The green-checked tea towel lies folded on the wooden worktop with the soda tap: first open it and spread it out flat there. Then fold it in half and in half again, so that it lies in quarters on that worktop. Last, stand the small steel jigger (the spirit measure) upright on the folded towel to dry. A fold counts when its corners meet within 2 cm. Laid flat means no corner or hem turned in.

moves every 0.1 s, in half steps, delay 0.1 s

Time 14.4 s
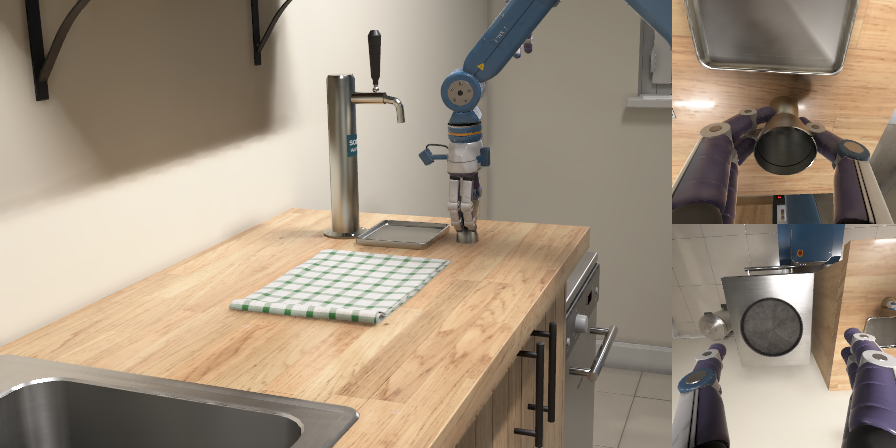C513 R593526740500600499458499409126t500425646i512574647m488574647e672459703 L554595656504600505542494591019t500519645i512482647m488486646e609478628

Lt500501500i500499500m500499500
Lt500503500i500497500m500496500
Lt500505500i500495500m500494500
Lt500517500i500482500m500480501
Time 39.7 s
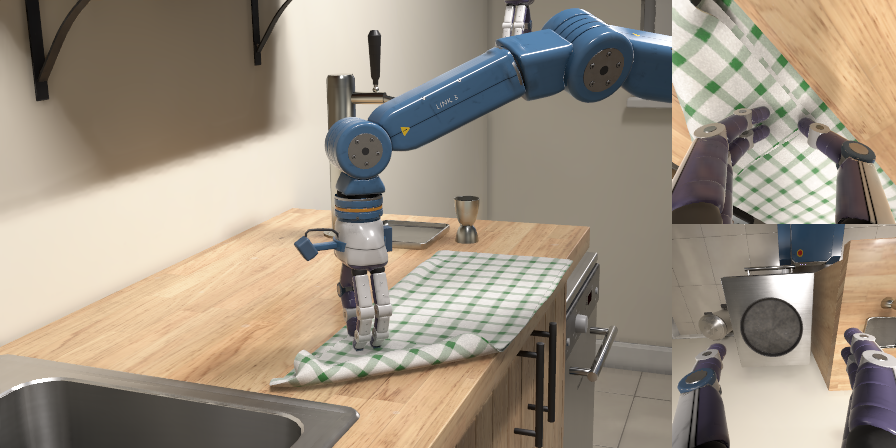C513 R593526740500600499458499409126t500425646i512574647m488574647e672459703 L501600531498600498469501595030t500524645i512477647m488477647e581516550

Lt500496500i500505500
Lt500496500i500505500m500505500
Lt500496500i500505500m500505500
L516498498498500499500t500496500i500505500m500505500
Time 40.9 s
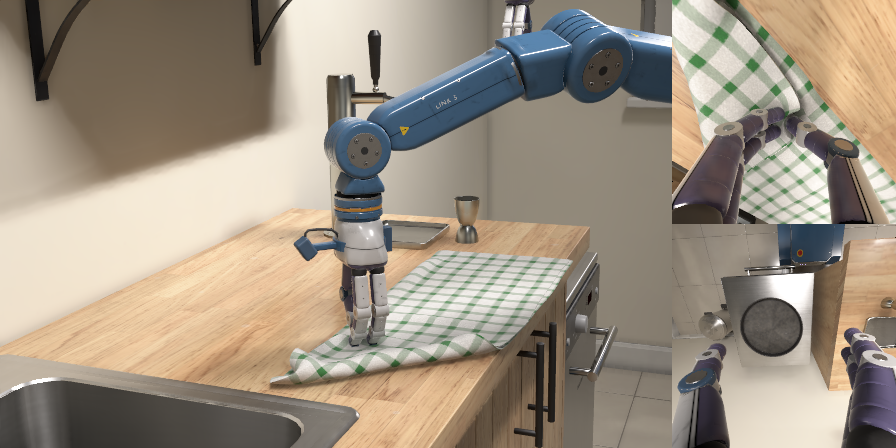C513 R593526740500600499458499409126t500425646i512574647m488574647e672459703 L501600531499600497469502595002t500511646i512493647m488490647e580516551

Lt500494499i500506499m500502499
Lt500493497i500506497m500506497
Lt500484492i500513494m500513494
Lt500477487i500519490m500520491
Lt500475486i500521489m500521490
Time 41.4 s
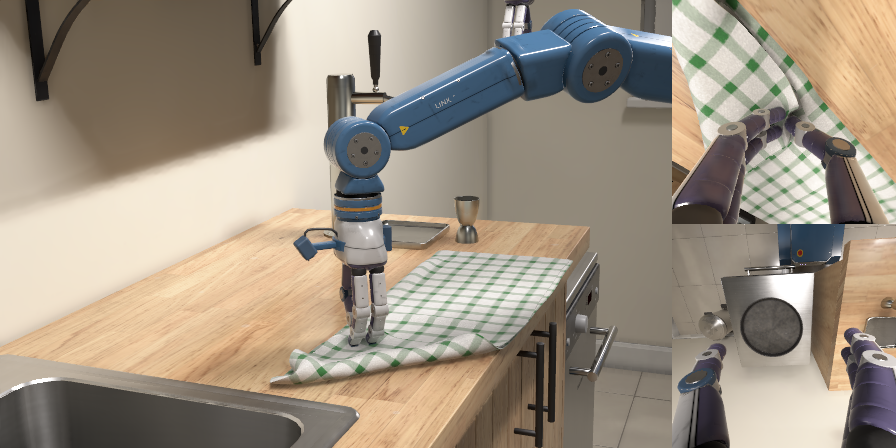C513 R593526740500600499458499409126t500425646i512574647m488574647e672459703 L501600531499600497469502595000t500509646i512494648m488492647e580516551

hold
L517496497
L518488495500498500500
L518476491
L521462487502498501500
L523452484
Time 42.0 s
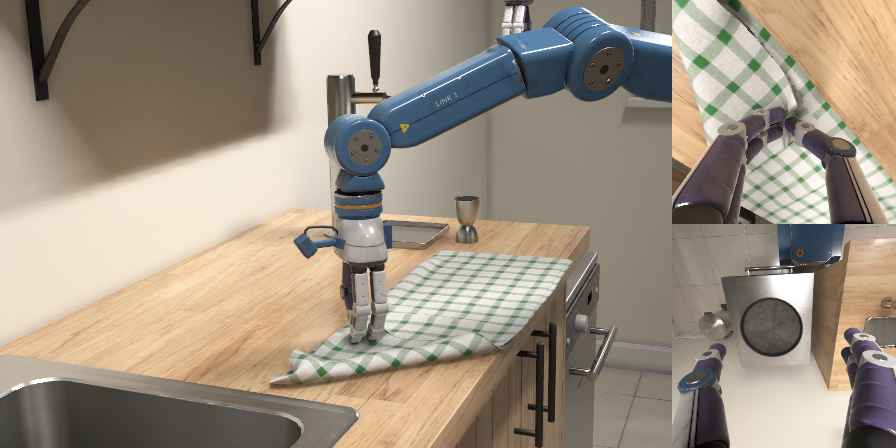C513 R593526740500600499458499409126t500425646i512574647m488574647e672459703 L501598531499600498469502595000t500509646i512494648m488492647e581515550

L525450478502498501500
L525448474
L526454472
L526464476499498502500
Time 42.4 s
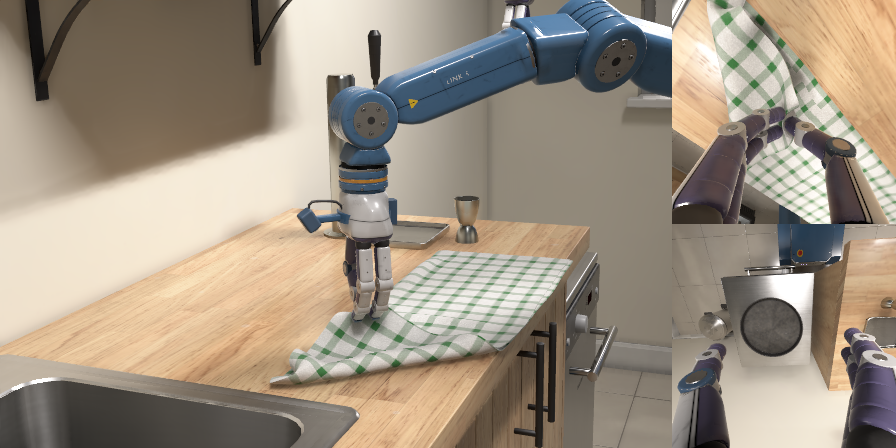C513 R593526740500600499458499409126t500425646i512574647m488574647e672459703 L503589527498600499469500595000t500509646i512494648m488492647e584512547

L522478486
hold
hold
hold
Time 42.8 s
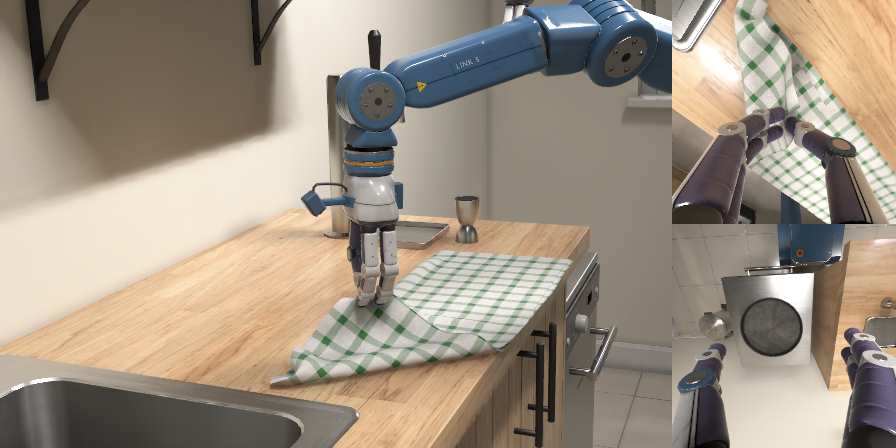C513 R593526740500600499458499409126t500425646i512574647m488574647e672459703 L504584523497600499468500595000t500509646i512494648m488492647e586511544

L517496500
L519494496
L522488481499500502500
L527480463496500502500
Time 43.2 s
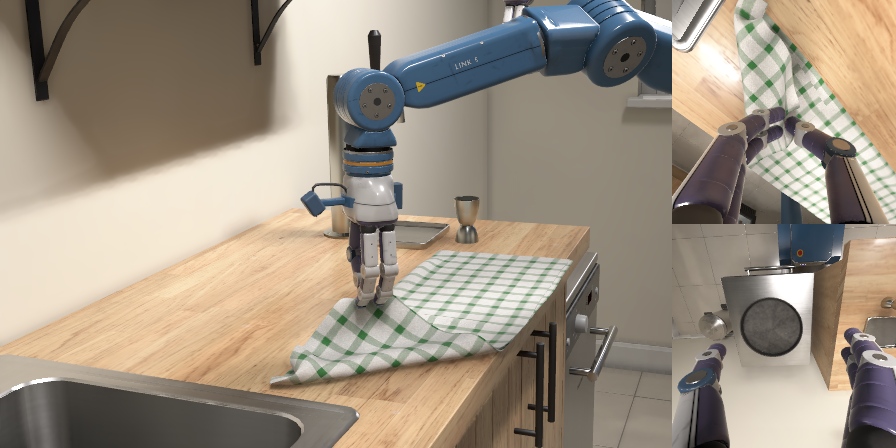C513 R593526740500600499458499409126t500425646i512574647m488574647e672459703 L504584523497600499468500595000t500509646i512494648m488492647e586511544

L534476446495498504500
L538474434494498506500
L541480424494500508500
L543488423493500507500
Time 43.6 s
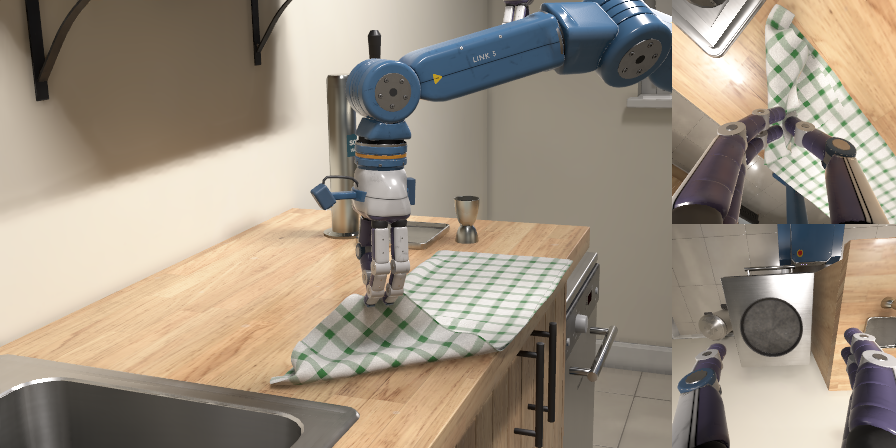C513 R593526740500600499458499409126t500425646i512574647m488574647e672459703 L507580513494600496469502595000t500509646i512494648m488492647e590510539

L540500426493498507500
L539512432491498506500
L537524438491500506500
L536532443491500506500
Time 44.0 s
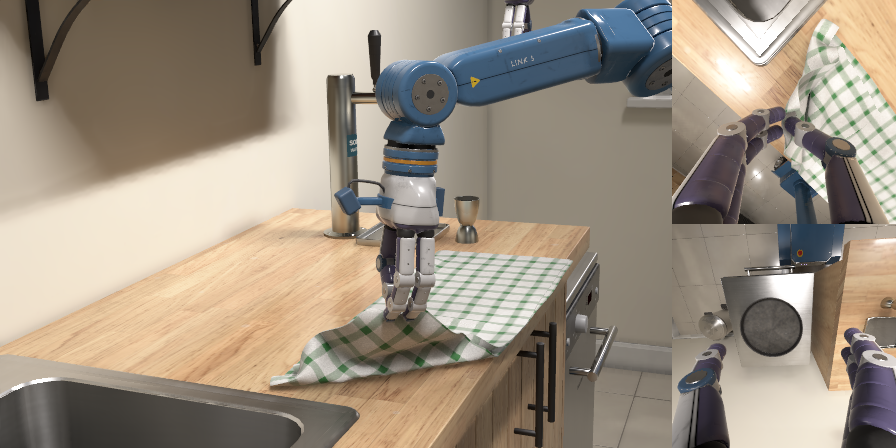C513 R593526740500600499458499409126t500425646i512574647m488574647e672459703 L511581497489599492468504595000t500509646i512494648m488492647e596513531

L533534447489498505500
L530532455489498505500
L528530466487500501500
L525528474487500498500
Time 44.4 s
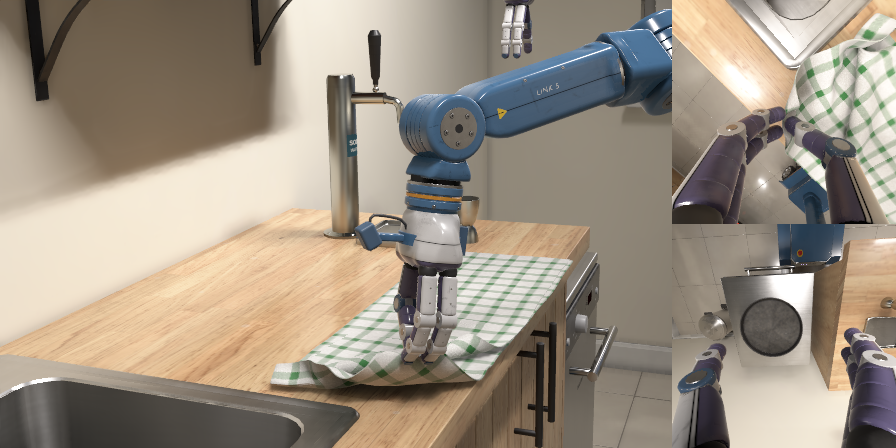C513 R593526740500600499458499409126t500425646i512574647m488574647e672459703 L515589485485598486468509594000t500509646i512494648m488492647e599519527

L525526478487498498500
L523524480490498501500
L522520481492500502500
L523516484492500502500
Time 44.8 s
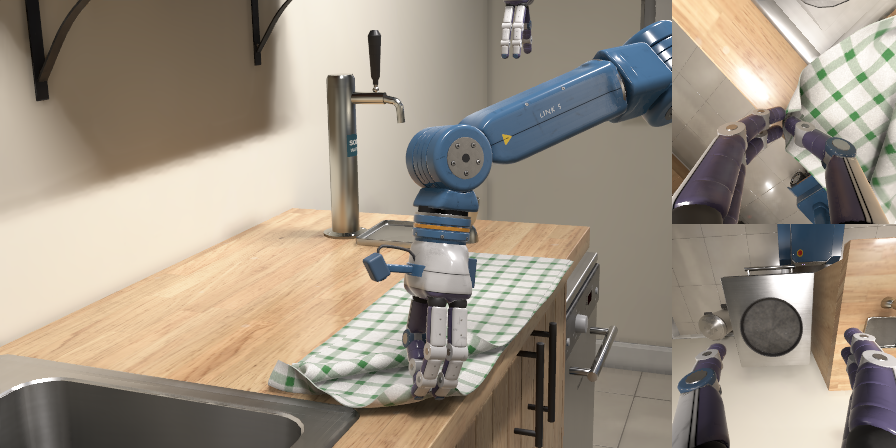C513 R593526740500600499458499409126t500425646i512574647m488574647e672459703 L517596478487597478467517593000t500509646i512494648m488492647e598522527

hold
L518496502
hold
hold
hold
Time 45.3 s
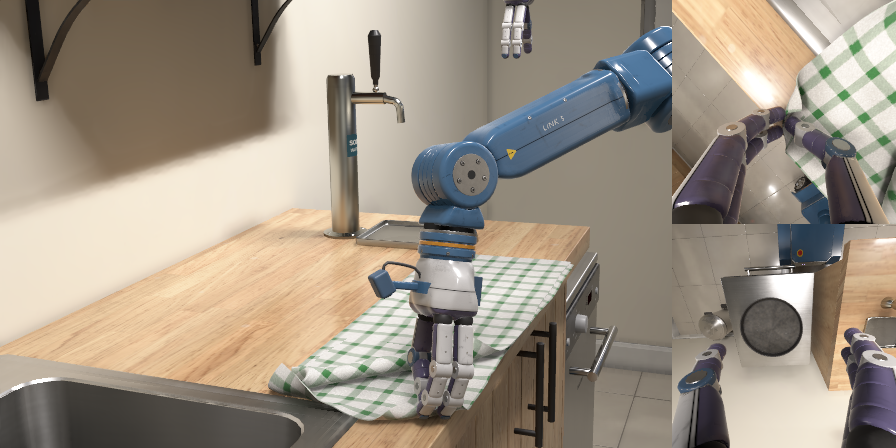C513 R593526740500600499458499409126t500425646i512574647m488574647e672459703 L517599476486596475467520592000t500509646i512494648m488492647e598523526

hold
hold
hold
L517492507
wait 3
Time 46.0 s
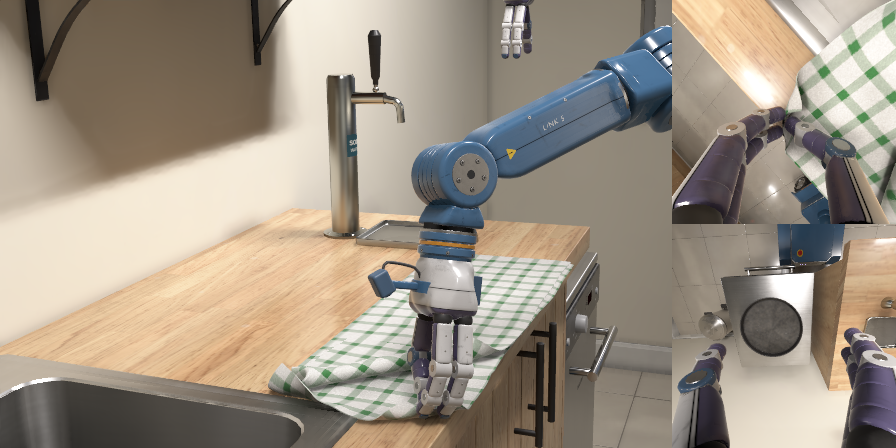C513 R593526740500600499458499409126t500425646i512574647m488574647e672459703 L517599476486596475467520592000t500509646i512494648m488492647e598523526

Lt500478488i500518491m500517492
L517492504t500492494i500505495m500505496
Lt500509498i500489498m500490499
Lt500515500i500484499m500485500
Lt500517501i500482501m500483501
Lt500510501i500489501m500491501
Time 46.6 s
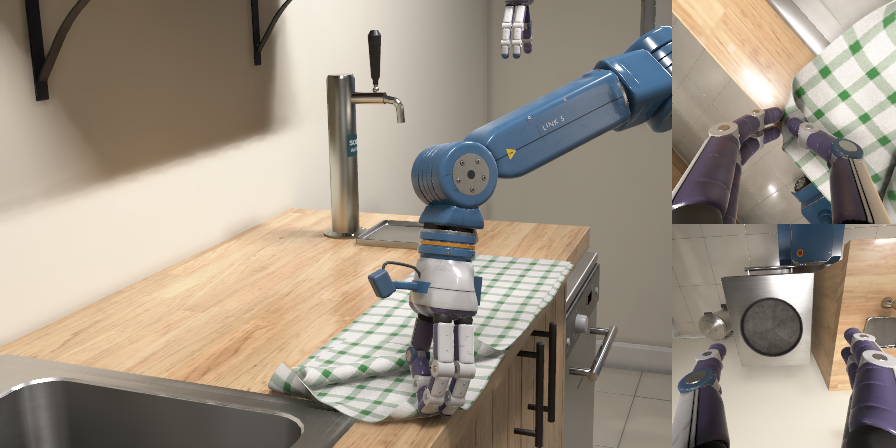C513 R593526740500600499458499409126t500425646i512574647m488574647e672459703 L517599476486596475467520592012t500515644i512487646m488486646e598523526

Lt500503500i500496500
hold
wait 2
L518492502
hold
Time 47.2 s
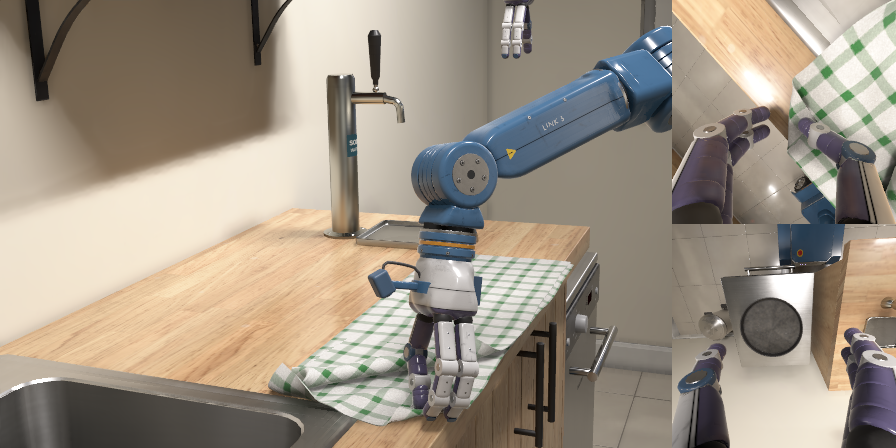C513 R593526740500600499458499409126t500425646i512574647m488574647e672459703 L517599476486596475467520592031t500524645i512477646m488477647e598523526

L518492502
L519492501
L521492495496500499500
L523494484488498499500
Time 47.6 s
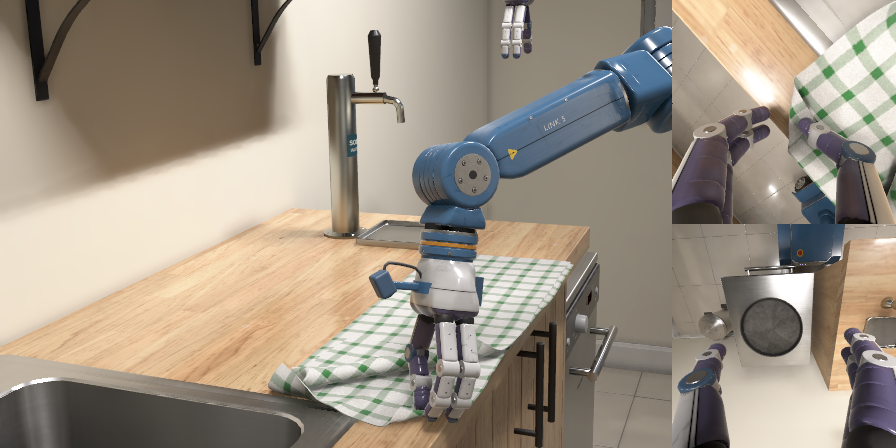C513 R593526740500600499458499409126t500425646i512574647m488574647e672459703 L518599475486596474467520592031t500524645i512477646m488477647e598523526

L524492475484498499500
L526490472482498498500
L524478475483498496500
L521456483488498497500
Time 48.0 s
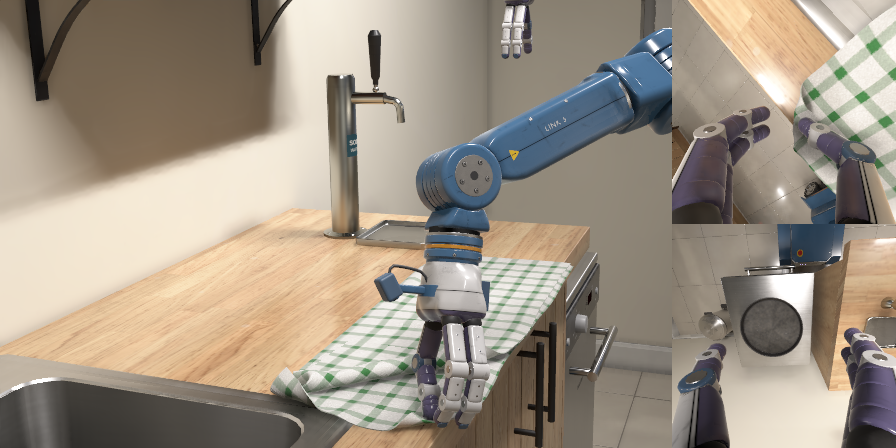C513 R593526740500600499458499409126t500425646i512574647m488574647e672459703 L520598469488593464467530589031t500524645i512477646m488477647e599524526

L516438501
L511432527506500502500
L505440554519502503500
L496454577530502506500
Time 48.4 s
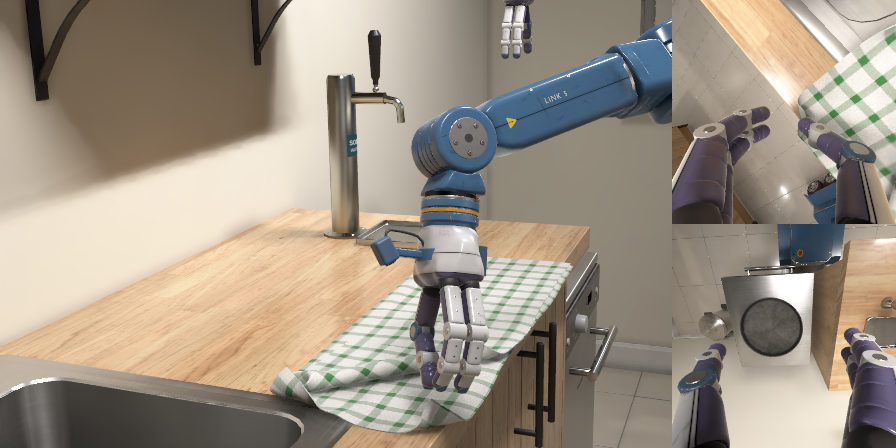C513 R593526740500600499458499409126t500425646i512574647m488574647e672459703 L519587470489593464467530589031t500524645i512477646m488477647e600521525

L488468593533502505500
L485480601529502503500
L484490605523502501500
L484496605515500496500
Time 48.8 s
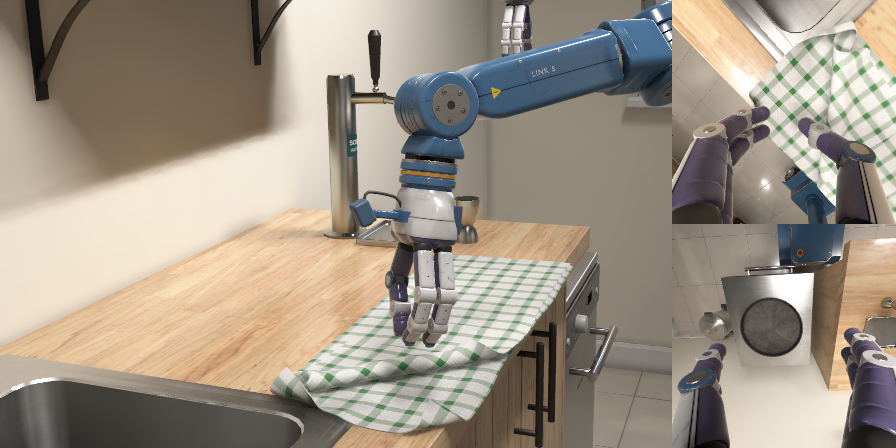C513 R593526740500600499458499409126t500425646i512574647m488574647e672459703 L512582489486598484468510594031t500524645i512477646m488477647e599516528

L486502604509500494500
L483506607507500493500
L484506603507498493500
L481504603508498491500
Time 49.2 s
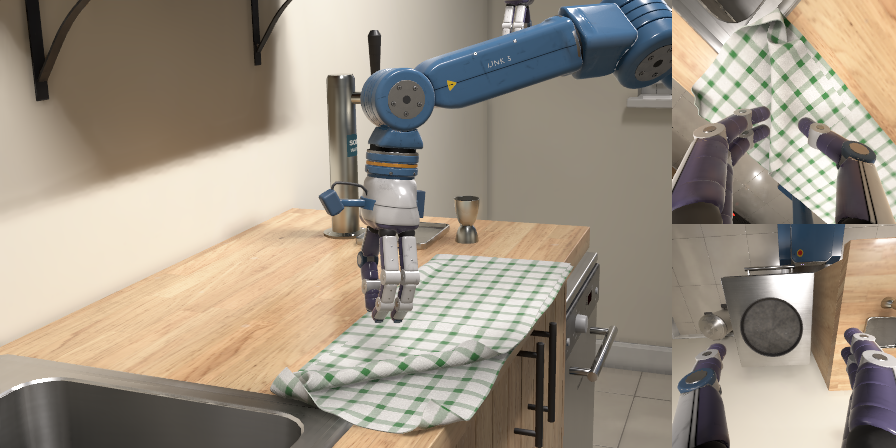C513 R593526740500600499458499409126t500425646i512574647m488574647e672459703 L506583511490599490468506595031t500524645i512477646m488477647e593511535

L484504595507500493500
L488504581504500493500
L499502552
L509498523
